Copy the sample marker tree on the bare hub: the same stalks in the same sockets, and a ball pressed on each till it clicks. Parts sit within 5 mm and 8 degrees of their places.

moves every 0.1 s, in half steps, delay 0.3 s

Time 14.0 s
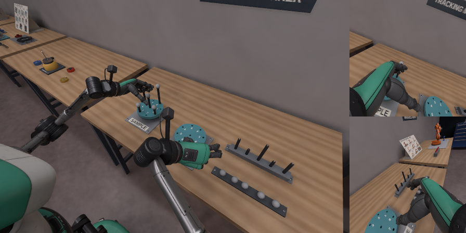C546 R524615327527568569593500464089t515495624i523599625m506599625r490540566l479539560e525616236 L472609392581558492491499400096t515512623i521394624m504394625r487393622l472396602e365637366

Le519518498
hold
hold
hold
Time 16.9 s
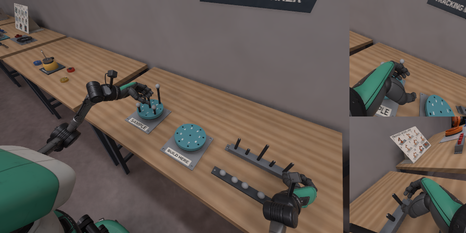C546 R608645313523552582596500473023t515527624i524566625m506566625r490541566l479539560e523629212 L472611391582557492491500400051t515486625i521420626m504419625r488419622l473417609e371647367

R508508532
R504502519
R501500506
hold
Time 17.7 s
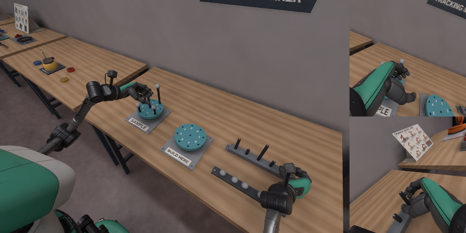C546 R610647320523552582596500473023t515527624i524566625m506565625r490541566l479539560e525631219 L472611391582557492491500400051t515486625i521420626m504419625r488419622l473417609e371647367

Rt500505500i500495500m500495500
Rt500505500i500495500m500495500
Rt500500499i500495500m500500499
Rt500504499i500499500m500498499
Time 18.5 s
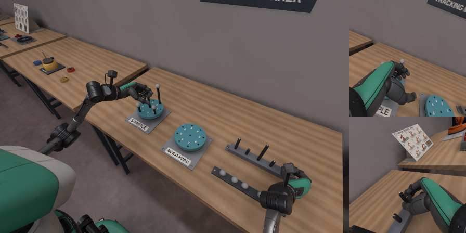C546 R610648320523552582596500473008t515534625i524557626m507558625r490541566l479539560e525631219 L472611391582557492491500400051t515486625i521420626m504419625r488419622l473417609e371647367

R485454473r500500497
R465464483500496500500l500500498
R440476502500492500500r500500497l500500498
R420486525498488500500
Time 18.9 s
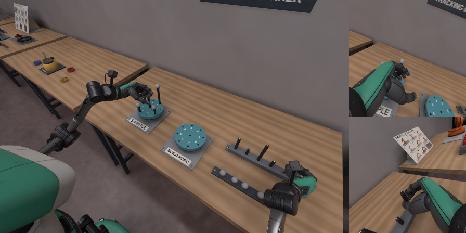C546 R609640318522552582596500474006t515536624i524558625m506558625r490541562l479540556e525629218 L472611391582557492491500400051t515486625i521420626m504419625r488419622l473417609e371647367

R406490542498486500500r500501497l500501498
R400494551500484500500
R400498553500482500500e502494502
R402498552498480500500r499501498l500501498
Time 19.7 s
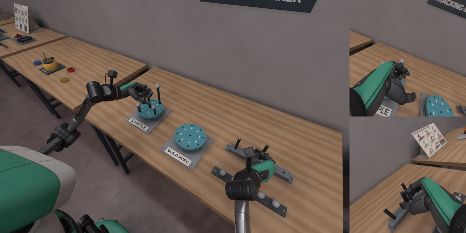C546 R571635333505553584600500494006t515536624i524558625m506558625r490542556l478542551e524627213 L472611391582557492491500400051t515486625i521420626m504419625r488419622l473417609e371647367

R402496554498478500500
R404494554500478500500
R404494554500480500500
R401496556498480500500e506502552
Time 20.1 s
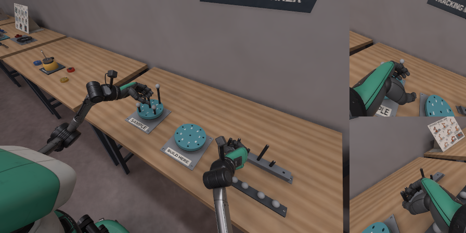C546 R550634344492555583599500510006t515536624i524558625m506558625r490542556l478542551e525628219 L472611391582557492491500400051t515486625i521420626m504419625r488419622l473417609e371647367

R403498558498482500500
R408496563500484500500
R415498569500484502500
R429498578500488500500
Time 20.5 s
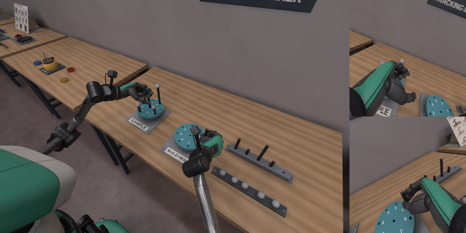C546 R531634354482555581597499523006t515536624i524558625m506558625r490542556l478542551e526630227 L472611391582557492491500400051t515486625i521420626m504419625r488419622l473417609e371647367

R447502581500490500500
R469512563t500508498r500501500
R484518538
R495514513
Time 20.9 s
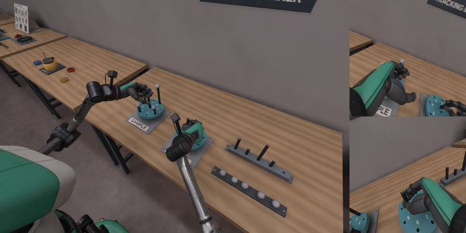C546 R513634372473556578594500533006t515536624i524558625m506558625r490542556l478542551e525632248 L472611391582557493491500400051t515486625i521420626m504419625r488419622l473417609e371647367

R500504502
hold
hold
R500500500498500500500
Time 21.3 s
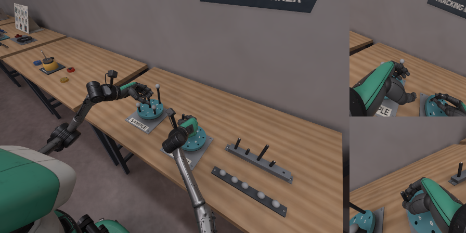C546 R511636377472556578594500534006t515536625i524557625m506558625r490543556l478542551e524633252 L472611391582557492491500400051t515486625i521420626m504419625r488419622l473417609e371647367

R500500500493500496500
R500500502487500493500
R500502502489500494500
R500506500
R500510498
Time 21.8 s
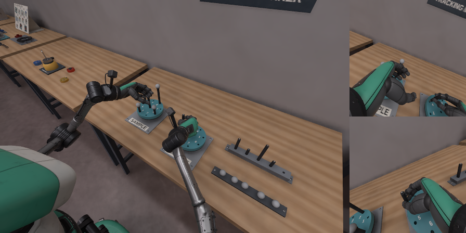C546 R511637377473560575594499534006t515536625i524557625m506558625r490543556l478542551e523632254 L472611391582557492491500400051t515486625i521420626m504419625r488419622l473417609e371647367

R500510500
R500510500
R500510500
R500510498
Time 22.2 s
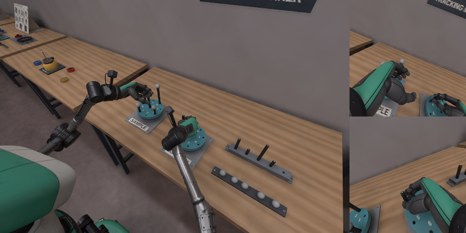C546 R511638377474562574594499534006t515536625i524557625m506558625r490543556l478542551e523632254 L472611391582557492491500400051t515486625i521420626m504419625r488419622l473417609e371647367

R500508498
R500504500
hold
hold
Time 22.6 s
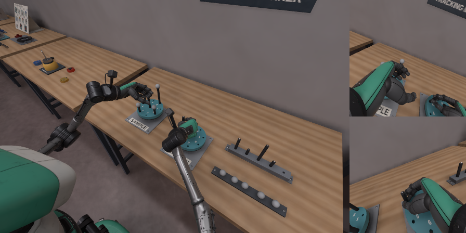C546 R511641377474562574594499534006t515536625i524557625m506558625r490543556l478542551e523633254 L472611391582557492491500400051t515486625i521420626m504419625r488419622l473417609e371647367

hold
R498500500t500504498i500498499m500498499
Rt500501500i500499500m500499500
R500500498t500499500i500501500m500501500
R503500495t500499500i500502500m500502500
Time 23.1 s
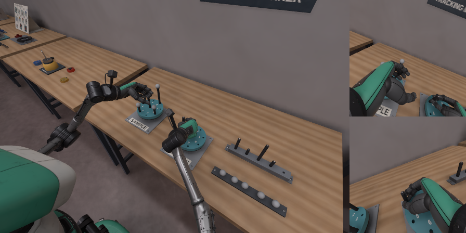C546 R511641377474562574594499534006t515536625i524557625m506558625r490543556l478542551e523633254 L472611391582557492491500400051t515486625i521420626m504419625r488419622l473417609e371647367

R511498478t500498500i500503500m500503500
R523498458t500497500i500503500m500503500
R543498437500502500500t500492500i500508500m500508500r500499502l500499503e516490430
R560502426t500487500i500513500m500512500r500498506
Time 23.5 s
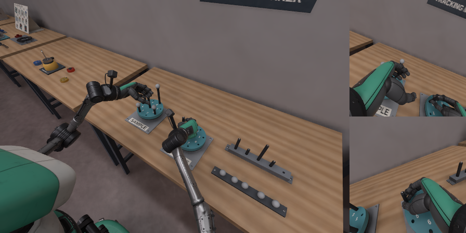C546 R512641377474562574594499534010t515534625i524559625m506559625r490543556l478542551e523633254 L472611391582557492491500400051t515486625i521420626m504419625r488419622l473417609e371647367

R569504420i500510500r500499505l501498506
R571506418502502502500
R571504418r500500502l500500503
R571504420500502500500r500500502l500500502
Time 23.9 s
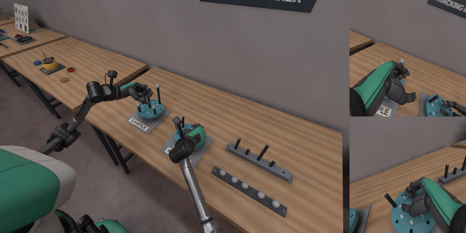C546 R520641365475562574594499533026t515526625i524567625m506568625r490541559l478541553e526632240 L472611391582557492491500400051t515486625i521420626m504419625r488419622l473417609e371647367

R571504420500502500500r500500502l500500502
R571506420r500500502
R571504418502502500500
R571506418502504500500r500499501
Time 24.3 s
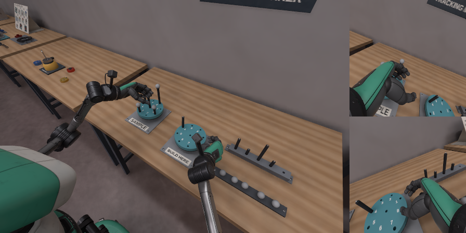C546 R535642348476561575595499531038t515520625i524573625m506573625r490541563l478540558e525630220 L472611391582557492491500400051t515486625i521420626m504419625r488419622l473417609e371647367

R571506418r500499501
R571506418500504502500
R571504418r500500501
R571504418500502500500
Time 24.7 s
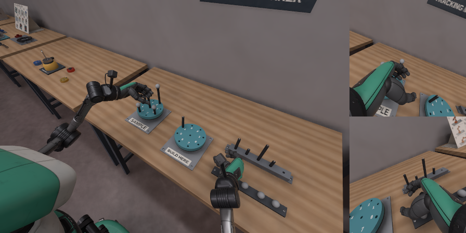C546 R552644329477560577596499529038t515520625i524573625m506573625r490541565l478539559e519625201 L472611391582557492491500400051t515486625i521420626m504419625r488419622l473417609e371647367

R571506420502502500500
R571506420502504500500
R571506418
R569506418500502500500
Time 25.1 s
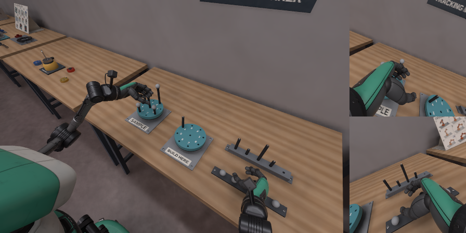C546 R567645312478560577596500528038t515520625i524573625m506573625r490540566l478539559e514621192 L472611391582557492491500400051t515486625i521420626m504419625r488419622l473417609e371647367

R569506422
R565508429
R549512451
R530514471
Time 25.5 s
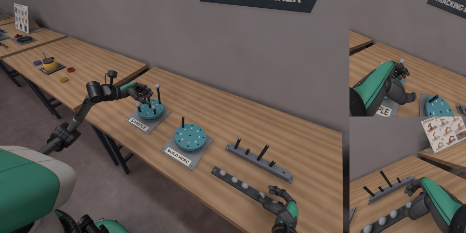C546 R581646296479559578597500526038t515520625i524573625m506573625r490540566l478539559e512619189 L472611391582557492491500400051t515486625i521420626m504419625r488419622l473417609e371647367

R515508489
hold
R500500500500502500500
hold
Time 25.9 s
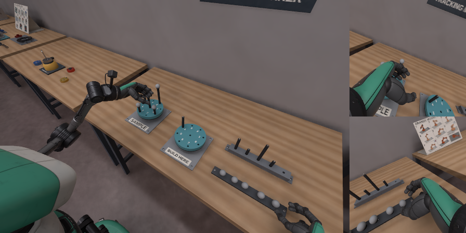C546 R592649285479559578597500526038t515520625i524573625m506573625r490540566l478539559e512620189 L472611391582557492491500400051t515486625i521420626m504419625r488419622l473417609e371647367

hold
R496504507
R493512517
R491520527
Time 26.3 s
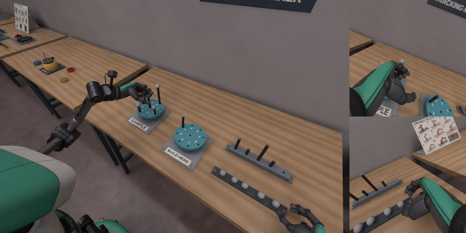C546 R592649285480559578597500525038t515520625i524573625m506573625r490540566l478539559e512620189 L472611391582557492491500400051t515486625i521420626m504419625r488419622l473417609e371647367

R491526533
R493524527
R495518517
R496508507
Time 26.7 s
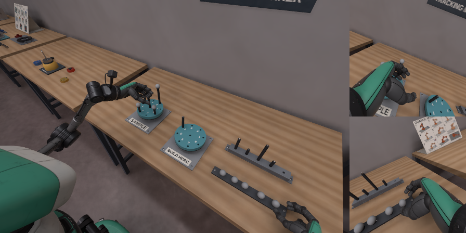C546 R591652289480559578597500525038t515520625i524573625m506573625r490540566l478539559e513621191 L472611391582557492491500400051t515486625i521420626m504419625r488419622l473417609e371647367

R498502502
hold
Rt500504500i500498501m500497500
Rt500510500i500493501m500491500
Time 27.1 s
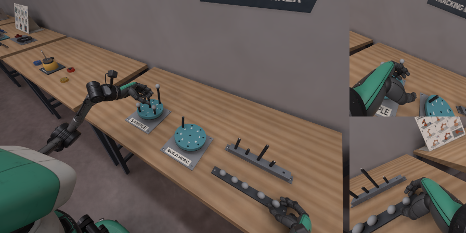C546 R590655292480559578597500525038t515520625i524573625m506573625r490540566l478539559e514622192 L472611391582557492491500400051t515486625i521420626m504419625r488419622l473417609e371647367

Rt500504500i500497500m500497500
Rt501507499i499496499m500497499r500500499
Rt500502500i500495500m500497500r500499500
Rt500505500i500495500m500495500r500500501
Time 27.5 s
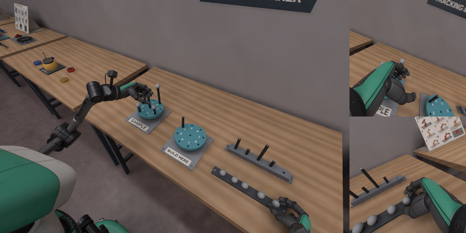C546 R590655292480559578597500525027t515526625i524569626m506568626r490540566l478539559e514621192 L472611391582557492491500400051t515486625i521420626m504419625r488419622l473417609e371647367

Ri500496500m500495500r500500501
Rt500504499i500499499m500499499r500501500
Rt501508497i499498499m500497498r500500497l501500498
Rt501512496i499496498m500496497
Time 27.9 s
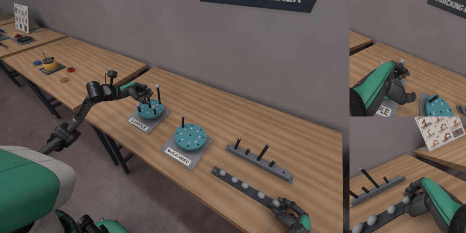C546 R590655292480559578597500525020t515529625i524563626m506565626r490540566l478539559e514621192 L472611391582557492491500400051t515486625i521420626m504419625r488419622l473417609e371647367

Rm500495498r500500497l501500497
Rt500509498m500494498r500500497
R500496500t500507499i500497500m500495499r500500497l500500498
R500480500t500507498r500500497l500500498
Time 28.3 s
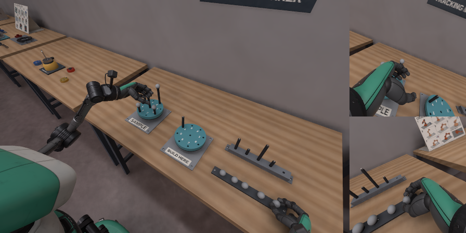C546 R590655292480559578597500525017t516531624i523562625m506565625r490540564l479540557e514621192 L472611391582557492491500400051t515486625i521420626m504419625r488419622l473417609e371647367

R498462502r500500497l500500498
R487456514l500501498
R472460529r500501497l500501498
R451466553
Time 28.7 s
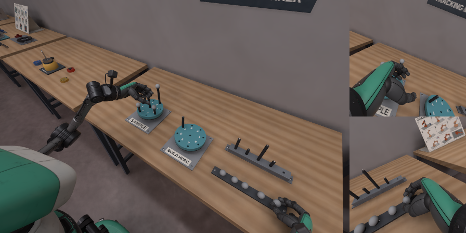C546 R590652292480559578597500525018t516531624i524562625m507565625r490540560l479540554e514621191 L472611391582557492491500400051t515486625i521420626m504419625r488419622l473417609e371647367

R433470570
R423472580r499501499l500501499
R422474582t500509498
R422474582502502500500t500508498r500501499l500501499
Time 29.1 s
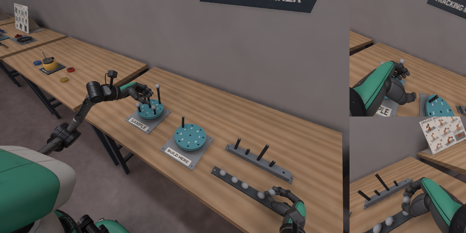C546 R582645301480559578597500525018t516531624i524562625m507565625r490541557l479541552e514621192 L472611391582557492491500400051t515486625i521420626m504419625r488419622l473417609e371647367

R422474582t500509498r500502499
R422474582t500510498i499496499m499494498e528510546
R422476582t500507498i500497499m499495498e526508554
R422472582500502500500e528508567
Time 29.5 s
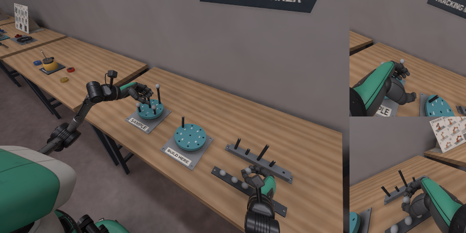C546 R566640318481559579597500524018t515531624i524562625m507565625r490542556l478542551e517622196 L472611391582557492491500400051t515486625i521420626m504419625r488419622l473417609e371647367

R422478582t500508498e526512573
R422476582t500508498
R422476582500502500500
R423476580
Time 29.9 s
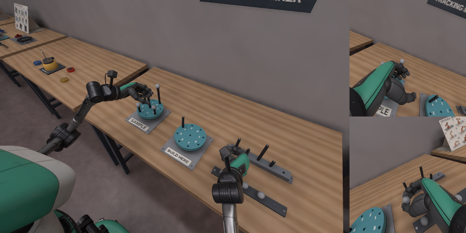C546 R550635335481559579597500523017t515531624i524562625m506565625r490543556l478542551e522625207 L472611391582557493491500400051t515486625i521420626m504419625r488419622l473417609e371647367

R423474580
R420476582
R420476582e494490603
R423480580500502500500
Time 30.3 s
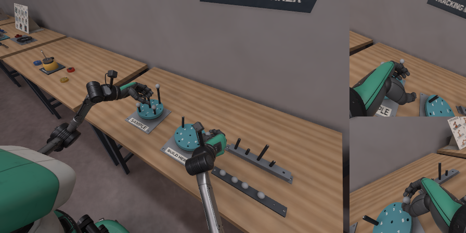C546 R531629355482559579598500522017t515531624i524561625m506565625r490543556l478542551e527627231 L472611391582557493491500400051t515486625i521420626m504419625r488419622l473417609e371647367

R430482576
R446494559
R464502540
R482502519502500498500 L500498498
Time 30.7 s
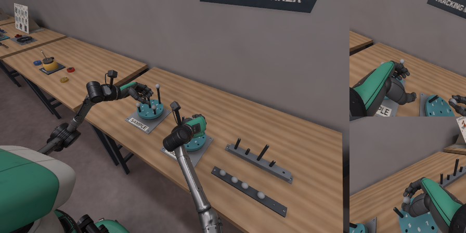C546 R517625370483559579598500521017t515531624i524561625m506565625r490543556l478542551e525626248 L472611391582557493491500400051t515486625i521420626m504419625r488419622l473417609e371647367

hold
hold
hold
R502502498
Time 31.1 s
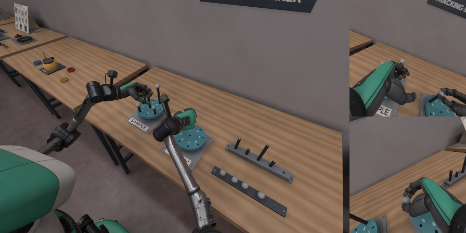C546 R510625378483559579598500521017t515531624i524561625m506565625r490543556l478542551e522625259 L472611391582557492491500400051t515486625i521420626m504419625r488419622l473417609e371647367

R504504499
R502504498
R500504500
R500506500
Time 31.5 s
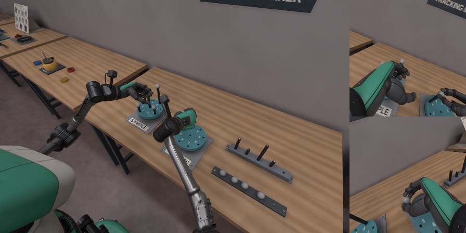C546 R511626378483559579598500521017t515531624i524561625m506565625r490543556l478542551e522625259 L472611391582557492491500400051t515486625i521420626m504419625r488419622l473417609e371647367

R500508500
R500510500
R498512500
hold
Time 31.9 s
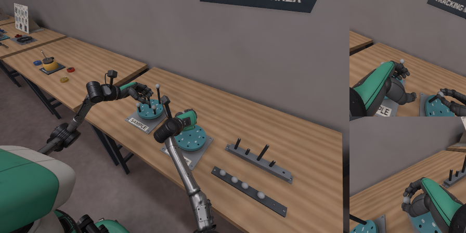C546 R511627378483559579598499521017t515531624i524561625m506565625r490543556l478542551e522626259 L472611391582557492491500400051t515486625i521420626m504419625r488419622l473417609e371647367

hold
R500506500t499509498i499496499
Rt499511497m500494498
Rt499508498m500495499
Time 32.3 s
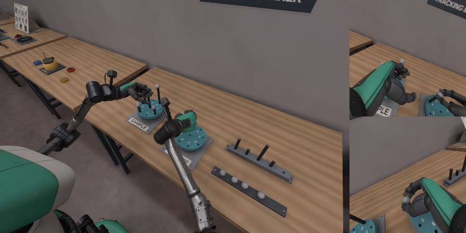C546 R511628378483558580598499521017t516531624i524562625m506565625r490543556l478542551e522627258 L472611391582557492491500400051t515486625i521420626m504419625r488419622l473417609e371647367

R500504500t500502499i500499499m500498499
Rt500499500i500501500m500501500
R500502502t500498500m500502500
R500500500t499498500i500502500m500502500
Rt500498500i500502500m500503500
R501494494t500494500i500507500m500506500r500499501l500499501
R507490483t500492500i500508500m500506500r500500503
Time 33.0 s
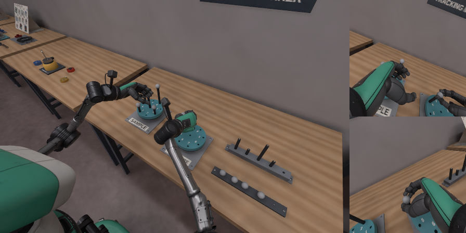C546 R511629378483559579598500521021t516529624i524564625m506566625r490543556l478542551e522627258 L472611391582557492491500400051t515486625i521420626m504419625r488419622l473417609e371647367

R516488469500502500500t499494500i500507500r500499505l501498505
R542496455500510500500r500497505l501499503
R564508445502518500500t499504500i499498500m500497500r500498507l501499507
R577516442502526500500t500506500i499496500m500495500
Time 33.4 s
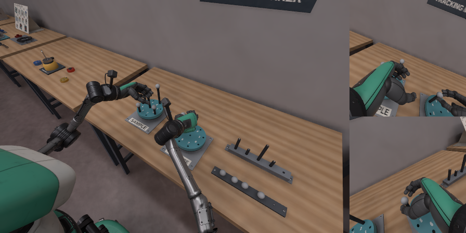C546 R512627375483559579598499521034t516522624i524571625m506572625r490543558l478541552e523626257 L472611391582557492491500400051t515486625i521420626m504419625r488419622l473417609e371647367

R581518443502532500500
R576518448502536498500t500503500i500496500m500496500r500500501
R571518451502538498500t499500500i500501500m501500500
R566518454502538498500t500504499i500499500m500498499r500500499l500500499
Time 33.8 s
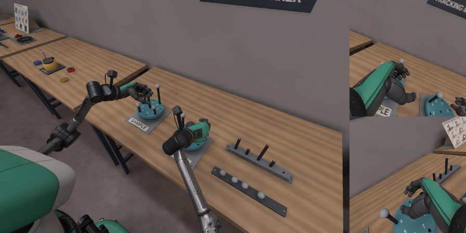C546 R526629364495558582600499506029t515525624i523570625m506569625r490540565l479539559e525627247 L472611391582557492491500400051t515486625i521420626m504419625r488419622l473417609e371647367

R564516456504538499500t500501500i500499500m500499500r500499500l500499500
R564514456504540499500t500502500i500499500r500499500e502498492
R563516458502538498500t501506499i500498500m500497500r500500499l500500499
R565516458502538498500t500499500i500499500m500499500r500501500l500501500
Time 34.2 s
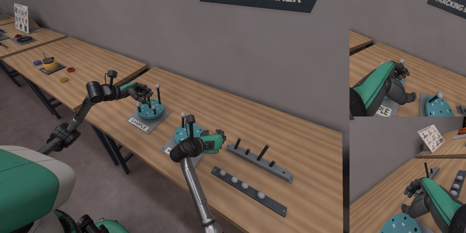C546 R542633354518556581598499479024t515528624i523568625m506567625r490540566l479539559e526629241 L472611391582557492491500400051t515486625i521420626m504419625r488419622l473417609e371647367

R568518454504538501500t500501500m500499500
R575518452504538499500t499496501m500501501r500500501l500500501
R580518449502538498500i500499500
R583522449502534498500m500501500
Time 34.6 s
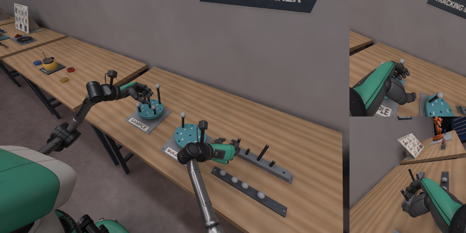C546 R559637343543553573586499450020t515530624i523566625m506565625r490540566l478539559e526629239 L472611391582557492491500400051t515486625i521420626m504419625r488419622l473417609e371647367

R583522453502526500500t500499500
R567518469500514500500
R546514485500506500500
R522508494
